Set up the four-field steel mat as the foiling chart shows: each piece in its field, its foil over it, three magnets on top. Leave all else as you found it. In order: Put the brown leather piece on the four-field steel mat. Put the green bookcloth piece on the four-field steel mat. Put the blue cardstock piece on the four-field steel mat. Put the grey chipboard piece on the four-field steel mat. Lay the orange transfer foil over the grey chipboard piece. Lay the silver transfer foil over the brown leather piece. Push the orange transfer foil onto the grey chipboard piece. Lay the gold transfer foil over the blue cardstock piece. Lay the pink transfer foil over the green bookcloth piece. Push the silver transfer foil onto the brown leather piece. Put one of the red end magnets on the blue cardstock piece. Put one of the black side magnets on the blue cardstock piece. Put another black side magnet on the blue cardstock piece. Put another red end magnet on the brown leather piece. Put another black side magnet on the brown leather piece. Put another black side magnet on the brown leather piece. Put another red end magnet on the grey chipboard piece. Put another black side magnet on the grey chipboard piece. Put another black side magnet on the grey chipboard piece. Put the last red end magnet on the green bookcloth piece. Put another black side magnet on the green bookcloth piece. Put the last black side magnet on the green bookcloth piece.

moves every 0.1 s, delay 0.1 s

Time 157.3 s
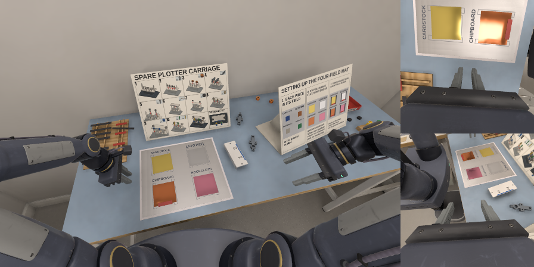C549 R569624315427568496495501600065e579535267 L427653327521598507522503402020e410540269 E497550

L440496530497500510500
L442496529497500509500
L442497529497499509500
L447499527498499508500
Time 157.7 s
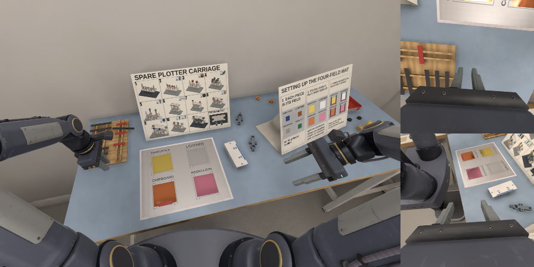C549 R569624315427568496495501600065e579535267 L405651338509600503521501402020e407544276 E497550

L458504521498500507500
L475512512
L490514505500500502500
L498509501
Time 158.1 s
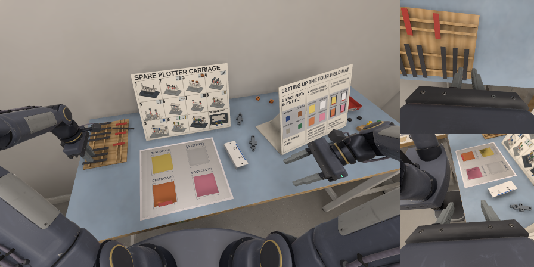C549 R569624315427568496495501600065e579535266 L388654347501600499522499402020e404551285 E497550

L500503500
hold
hold
hold
L500506499
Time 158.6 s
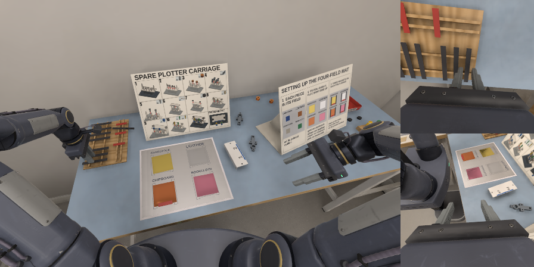C549 R569624315427568496495501600065e579535266 L387656347500600500522500402020e403551286 E497550

L500512499
L500514498
L500510499
L500506499
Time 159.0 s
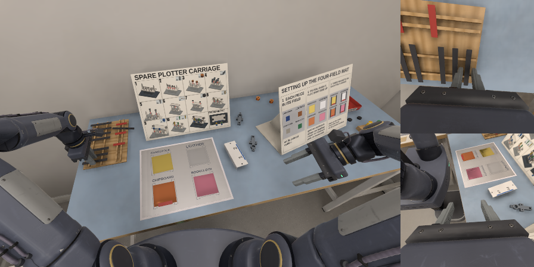C549 R569624315427568496495501600065e579535266 L387660347500600500522500402020e403553287 E497550

hold
L500500499
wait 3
L501499499500500500489
hold
hold
